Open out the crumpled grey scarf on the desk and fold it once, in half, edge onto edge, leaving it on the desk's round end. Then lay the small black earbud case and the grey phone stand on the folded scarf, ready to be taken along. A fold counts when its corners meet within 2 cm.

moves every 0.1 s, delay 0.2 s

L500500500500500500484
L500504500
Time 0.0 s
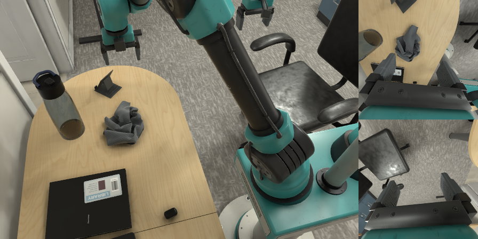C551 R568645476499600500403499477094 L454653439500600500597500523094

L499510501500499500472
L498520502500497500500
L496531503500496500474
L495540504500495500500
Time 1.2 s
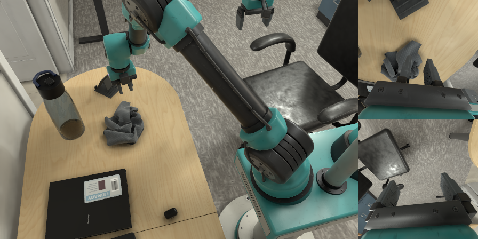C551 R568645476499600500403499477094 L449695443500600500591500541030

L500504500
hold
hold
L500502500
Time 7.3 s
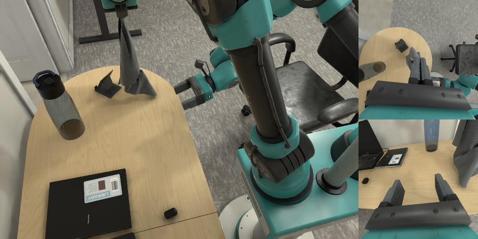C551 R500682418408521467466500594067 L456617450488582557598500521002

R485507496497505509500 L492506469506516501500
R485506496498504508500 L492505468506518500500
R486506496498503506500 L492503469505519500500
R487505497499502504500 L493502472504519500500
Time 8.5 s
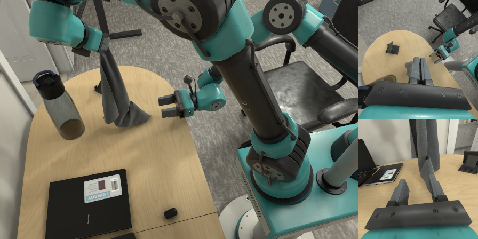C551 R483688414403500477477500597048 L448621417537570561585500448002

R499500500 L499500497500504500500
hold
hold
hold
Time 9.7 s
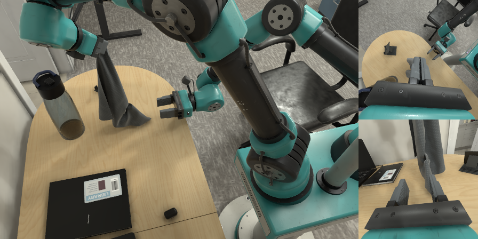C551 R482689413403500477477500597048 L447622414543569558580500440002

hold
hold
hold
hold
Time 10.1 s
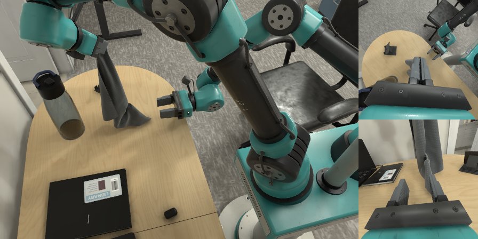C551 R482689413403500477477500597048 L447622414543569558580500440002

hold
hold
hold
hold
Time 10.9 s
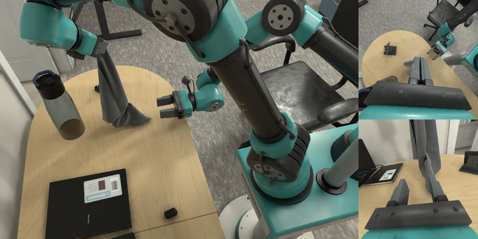C551 R482689413403500477477500597048 L447622414543569558580500440002

hold
hold
hold
hold
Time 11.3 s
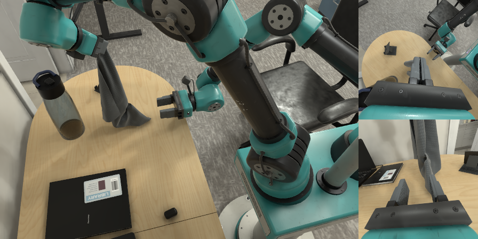C551 R482689413403500477477500597048 L447622414543569558580500440002

hold
hold
hold
hold
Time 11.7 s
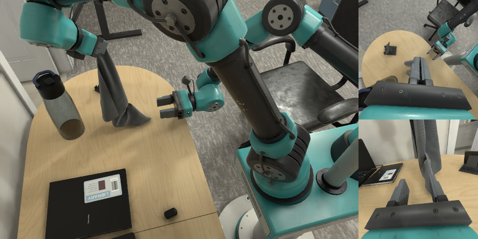C551 R482689413403500477477500597048 L447622414543569558580500440002

hold
hold
hold
hold
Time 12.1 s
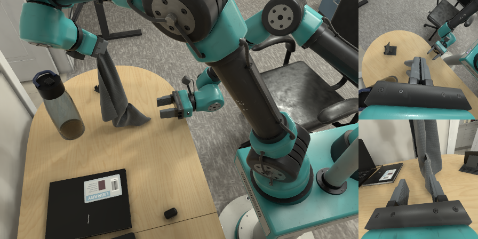C551 R482689413403500477477500597048 L447622414543569558580500440002

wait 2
R499500496 L502500497
R498500492500499500500 L503500492
R496499485500498500500 L505499486500501500500
R495499480500497500500 L506499482
R494499474500496500500 L508500477500502500500
R494499472500496500500 L510500474
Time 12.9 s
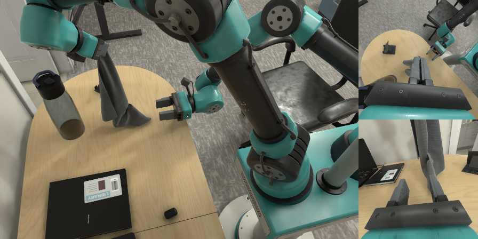C551 R481689410403500475475500597048 L449621411543569558580500440002

R494499472500496500500 L509499476
R495499477500497500500 L507500479499501499500
R496499484500498500500 L505500485499502499500
R498500489 L503500491
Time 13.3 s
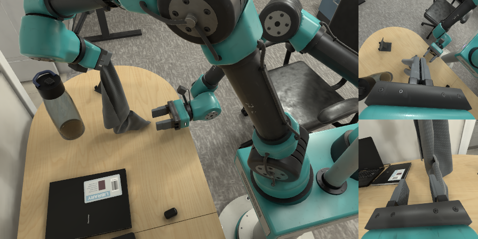C551 R479688398405500470470500595048 L452621400544569557579501439002

R499500494500499500500 L502500496
hold
L500500500
hold
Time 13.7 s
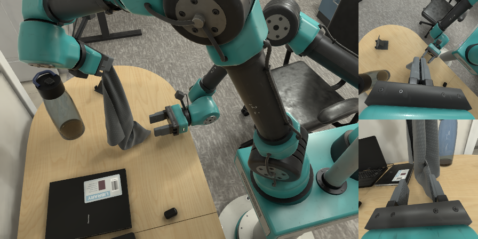C551 R477688393405500468468500595048 L454621396545569556578500438002

hold
hold
hold
hold
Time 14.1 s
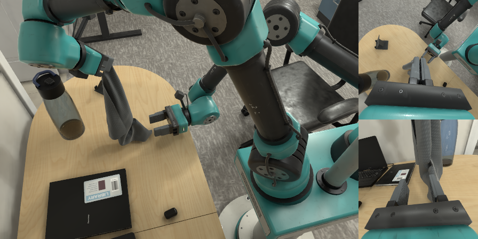C551 R477688393405500467467500595048 L454621396545569556578500438002

hold
hold
hold
hold
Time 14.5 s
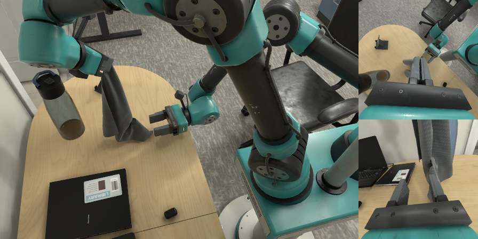C551 R477688393405500467467500595048 L454621396545569556578500438002

hold
hold
hold
hold
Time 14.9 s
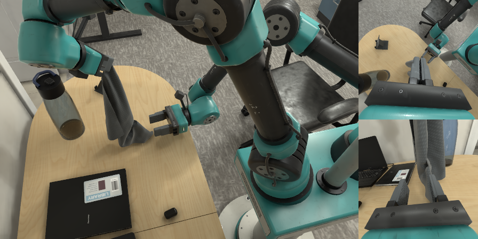C551 R477688393405500467467500595048 L454621396545569556578500438002

hold
hold
hold
hold
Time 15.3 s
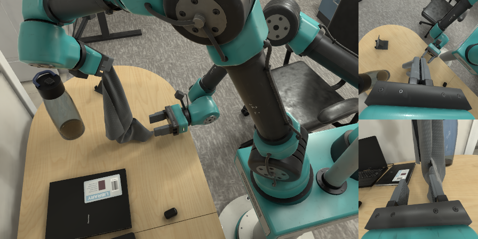C551 R477688393405500467467500595048 L454621396545569556578500438002

hold
hold
hold
hold
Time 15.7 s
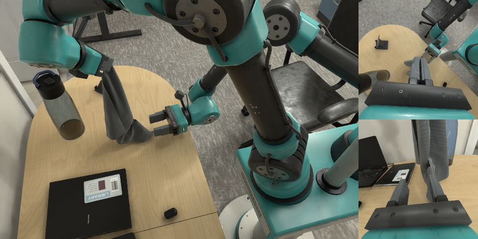C551 R477688393405500467467500595048 L454621396545569556578500438002

hold
hold
hold
hold
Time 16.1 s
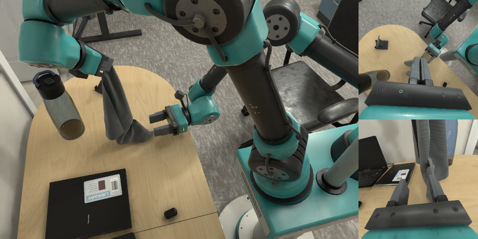C551 R477688393405500467467500595048 L454621396545569556578500438002

hold
hold
hold
hold
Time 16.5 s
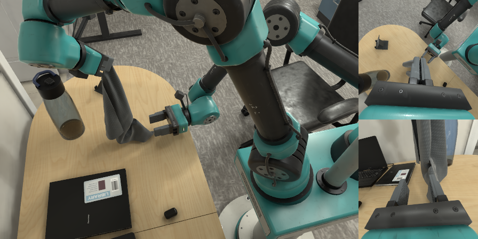C551 R477688393405500467467500595048 L454621396545569556578500438002

hold
hold
hold
hold
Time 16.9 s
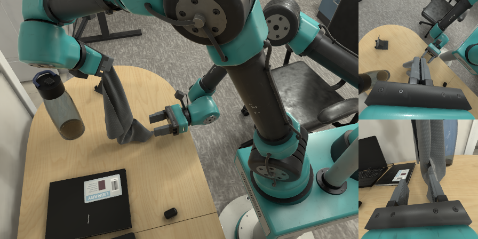C551 R477688393405500467467500595048 L454621396545569556578500438002

hold
hold
hold
hold
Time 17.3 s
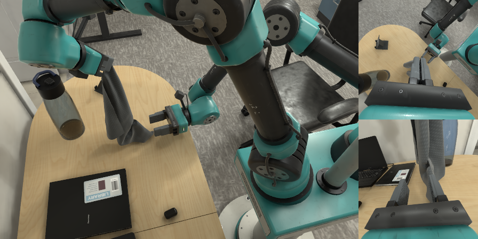C551 R477688393405500467467500595048 L454621396545569556578500438002

hold
hold
hold
hold
hold
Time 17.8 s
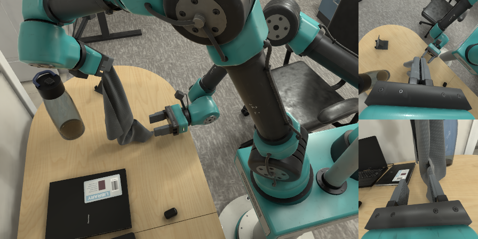C551 R477688393405500467467500595048 L454621396545569556578500438002

hold
hold
hold
hold
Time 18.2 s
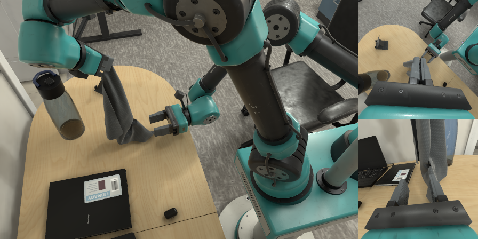C551 R477688393405500467467500595048 L454621396545569556578500438002

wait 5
R500501498 L500503500
R501502496500500499500 L500508500500501500500
R501504492500499498500 L500513500500502500500
R502505490501499498500 L500517499500503501500
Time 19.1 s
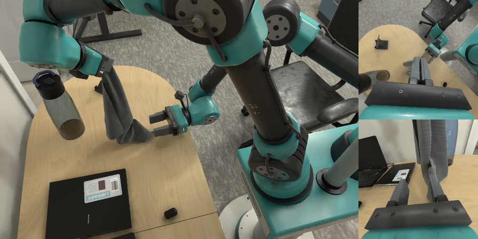C551 R477688392405500467467500595048 L454622396545569556578500437002

R502507489501499498500 L501517495500504500500
R502507488501499498500 L502514491501505500500
R501506489501499498500 L503508485501507499500
R501506490501499497500 L504503481501509499500
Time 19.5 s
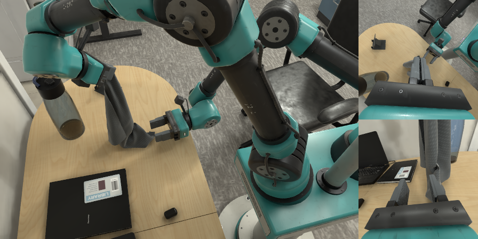C551 R478691388406503466466500594048 L454629394548569554575500434002

R502506491501499497500 L504500479501510499500
R502506491501499498500 L504500480501510499500
R501504494 L503500485500508499500
R500503496500500499500 L502500490500505499500
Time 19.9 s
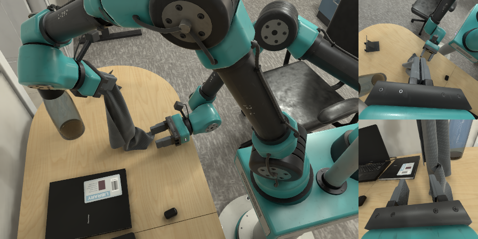C551 R479693384407508465465500594048 L456630386555568549565501424002

L501500495
hold
hold
hold
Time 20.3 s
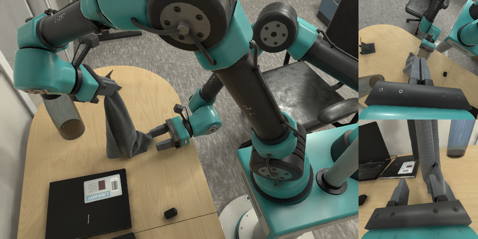C551 R479694382407509465465500593048 L457631382559567545561500421002

hold
hold
hold
hold
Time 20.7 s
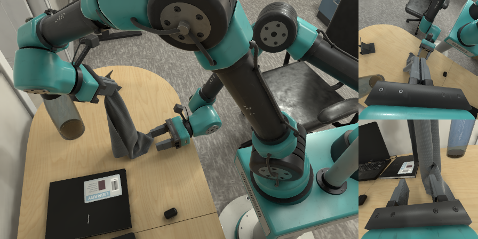C551 R479694382407509465464500593048 L457631382559567545561500421002

hold
hold
hold
hold
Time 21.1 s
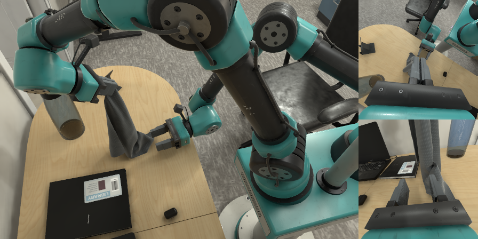C551 R479694382407509465464500593048 L457631382559567545561500421002

hold
hold
hold
hold
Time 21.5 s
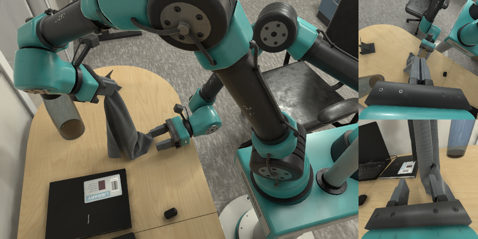C551 R479694382407509465464500593048 L457631382559567545561500421002

hold
hold
hold
hold
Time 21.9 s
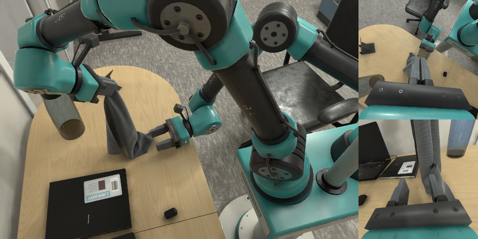C551 R479694382407509465464500593048 L457631382559567545561500421002

hold
hold
hold
hold
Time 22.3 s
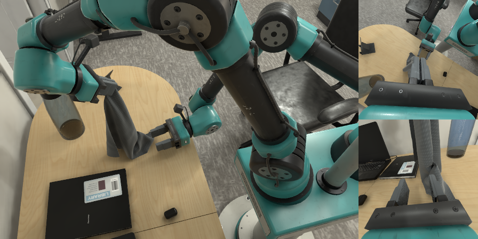C551 R479694382407509465464500593048 L457631382559567545561500421002

hold
hold
hold
hold
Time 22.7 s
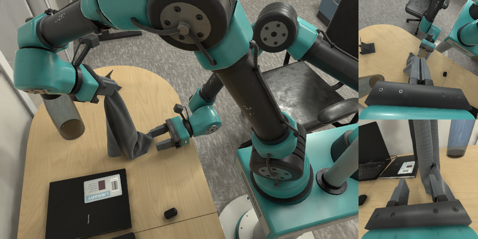C551 R479694382407509465464500593048 L457631382559567545561500421002

hold
hold
hold
hold
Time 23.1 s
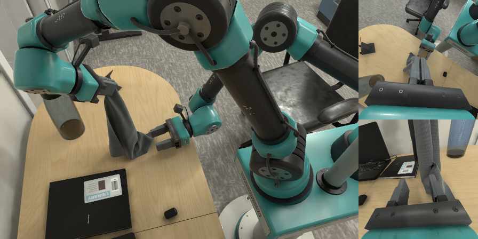C551 R479694382407509465464500593048 L457631382559567545561500421002

hold
hold
hold
hold
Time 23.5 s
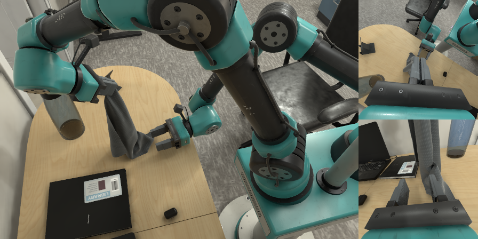C551 R479694382407509465464500593048 L457631382559567545561500421002

hold
hold
hold
hold
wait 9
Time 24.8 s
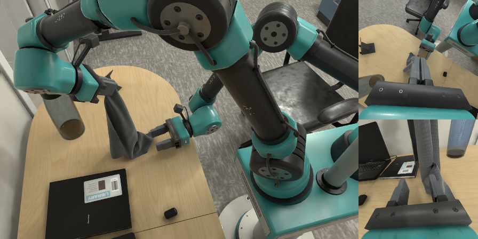C551 R479694382407509465464500593048 L457631382559567545561500421002

hold
hold
hold
hold
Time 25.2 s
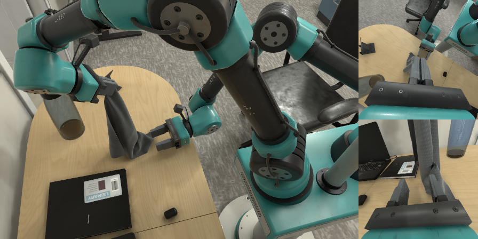C551 R479694382407509465464500593048 L457631382559567545561500421002

hold
hold
hold
hold
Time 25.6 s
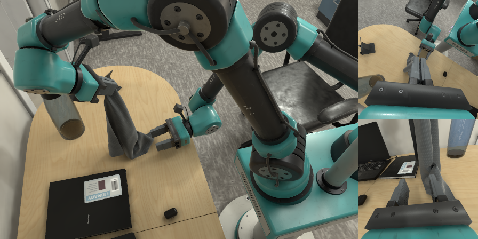C551 R479694382407509465464500593048 L457631382559567545561500421002

hold
hold
hold
hold
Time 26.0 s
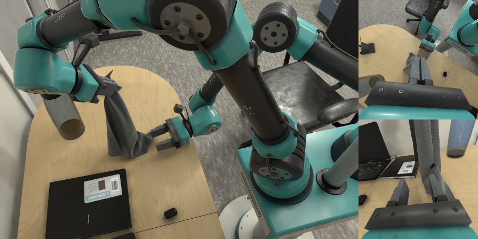C551 R479694382407509465464500593048 L457631382559567545561500421002

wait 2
R493498492500501500500
R484495483500504500500
R475492475500506500500
R470491472500507500500
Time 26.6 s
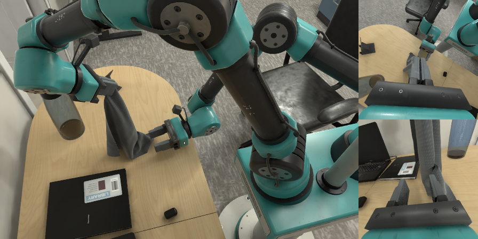C551 R477694380406509466466500594048 L456631382559567545561500421002

R470495476500505500500
R472498485
R474500491500501500500
R477503493
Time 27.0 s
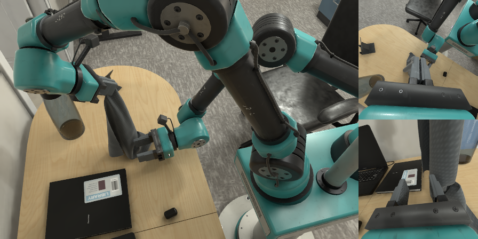C551 R464691369404509473473500596048 L457631382559567545561500421002

R482506492
R488509492
R494509493
R497507495
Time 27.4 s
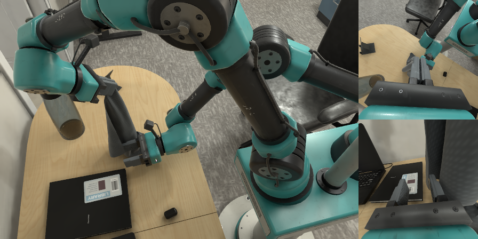C551 R455693366404509474474500596048 L457631382559567545561500421002

R499504497
hold
hold
hold
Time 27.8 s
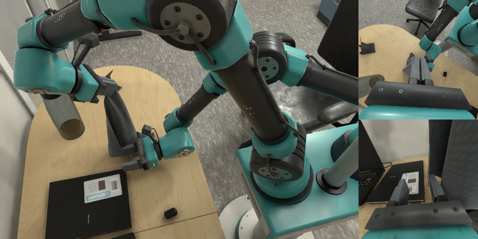C551 R454695364404509474474500596048 L457631382559567545561500421002

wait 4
R499500500
R496500501
R493500502500500500497
R491500503
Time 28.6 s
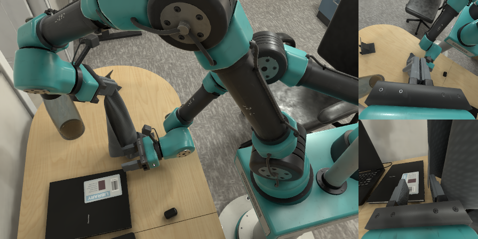C551 R454695364404509474474500596048 L457631382559567545561500421002

R491500503500500500488
R494501503
R496501503
hold
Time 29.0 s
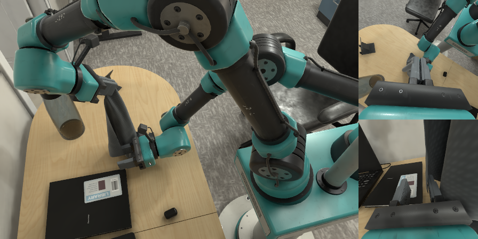C551 R450695365404509474474500596036 L457631382559567545561500421002

R499500500
R499500500501500500492
hold
R500500500500500500500
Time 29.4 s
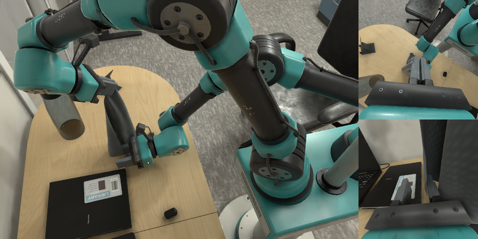C551 R449696366404509474474500596036 L457631382559567545561500421002

hold
hold
hold
hold
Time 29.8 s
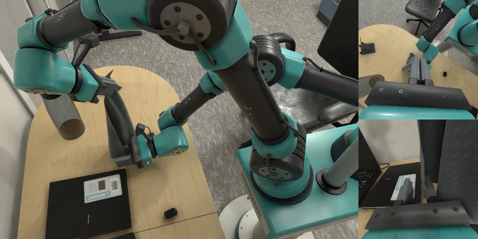C551 R449696366404509474474500596028 L457631382559567545561500421002

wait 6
R502500502
R504500504500500500496
R505499505
R505500504
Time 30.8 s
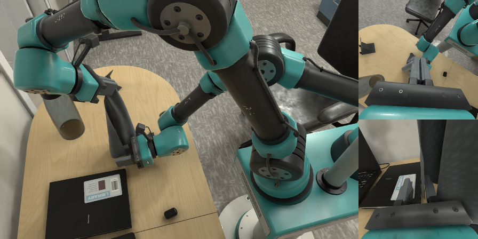C551 R449696366404509474474500596028 L457631382559567545561500421002

R504501502
hold
hold
R500500500500500500476
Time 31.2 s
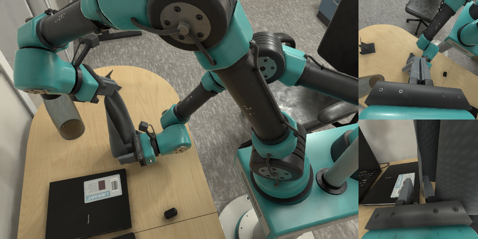C551 R451696368404509474474500596024 L457631382559567545561500421002

R500500500
hold
hold
hold
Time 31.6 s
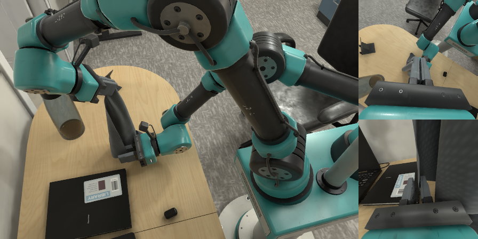C551 R451696368404509474474500596009 L457631382559567545561500421002

hold
R500499501
R501497503500500499500 L499499502499498500500
R502494505501500498500 L497499504498496499500
